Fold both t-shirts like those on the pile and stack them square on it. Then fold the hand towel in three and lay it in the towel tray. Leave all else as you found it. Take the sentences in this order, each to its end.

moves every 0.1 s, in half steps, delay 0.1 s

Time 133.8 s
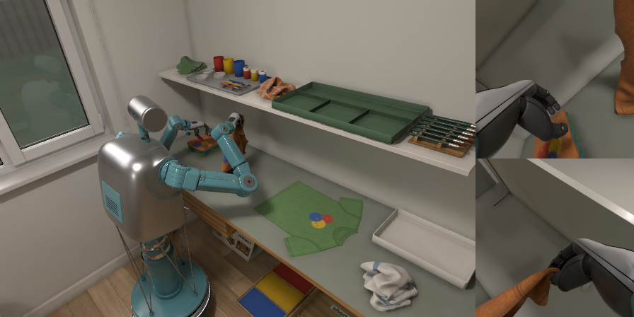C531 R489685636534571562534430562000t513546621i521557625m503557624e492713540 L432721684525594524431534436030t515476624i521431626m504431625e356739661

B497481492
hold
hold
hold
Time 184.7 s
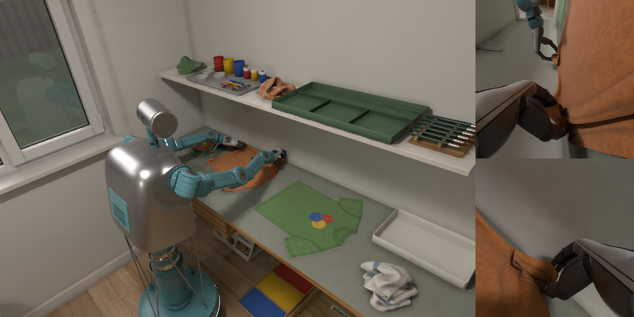C531 R542757658533587537559450564034t515522624i521571626m504572625e480714560 L481758707549572549415528544034t515478624i521429625m504429625e380719656

R500496498e507504493
R500498500e500500498
hold
hold
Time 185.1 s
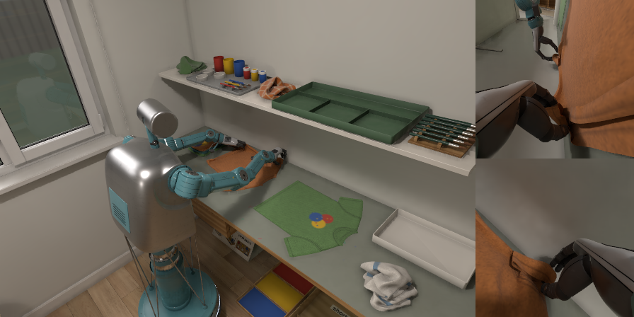C531 R542756657533587537559450564036t515521624i521573626m504572625e481715559 L481757707549572549415528544036t515479624i521428625m504428625e380718657

hold
hold
hold
R500492500 L498492498e490492508
R500480498 L495482495498498502500
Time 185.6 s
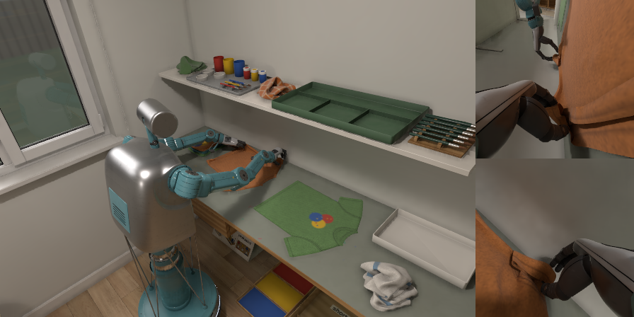C531 R542756657533587537559450564036t515521624i521573626m504572625e481715559 L481757707549572549415528544036t515479624i521428625m504428625e380718657

R496470497498500502500 L488470489
R493464495 L483464484496498501500
R489458494498500502500 L477464483
R486458487497500504500i500499500 L473464480494496501500t501500500
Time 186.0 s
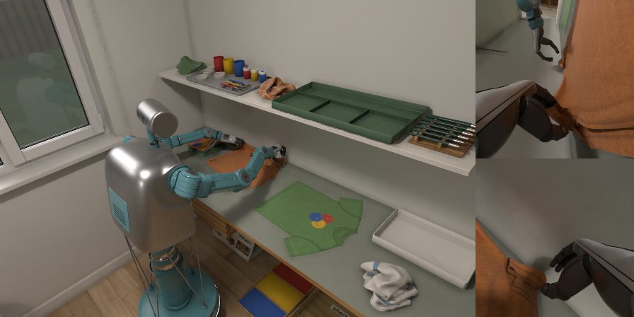C531 R541749657533588536559452565036t515521624i521573626m504572625e483716556 L478751705548573548414528542036t515479624i521428625m504428625e374716660

R482456486497500504500 L470464476490492500500
R477456481495500505500t500501500m500499500 L467460473484486501500t500499500
R465454471493500507500 L457456469478480500500t500499500
R453448458493500507500 L451452468476478499500
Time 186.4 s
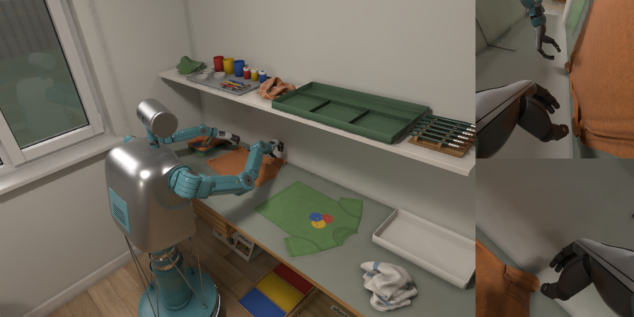C531 R536740653530590533560455566035t515522624i521572626m504572625e486718552 L471743699544578545411531533035t515478624i521428625m504428625e363712664

R438444451493500507500e519512463 L446454463475478501500t500496500i500502500m500501500
R429446447492500509500t500501500i500499500 L445454459475476501500t500499500i500501500
R424454442490500508500 L445456459475476501500t500496500i500502500m500502500
R422460440490500508500i500499500 L447460461475478501500t500501500i500499500m500499500
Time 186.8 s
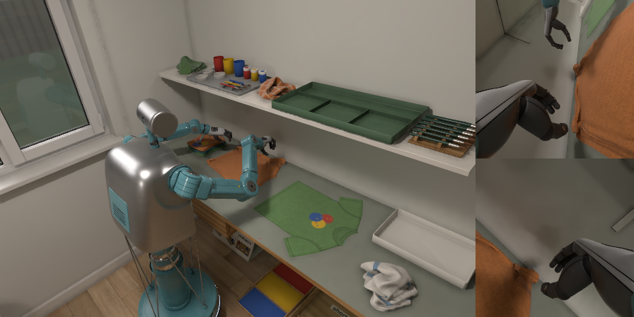C531 R522729642525592528562462568034t515522624i521571626m504571625e490721544 L460733691537585538407535512032t515476624i521429625m504429625e351710666

R430470443490500508500m500499500 L448470463475478501500i500501500m500501500
R436478451493500507500i500499500 L452478466475476501500
R440488454493500507500t500501500 L457486469477474504500
R442494452493500507500 L458490473481472504500i500499500
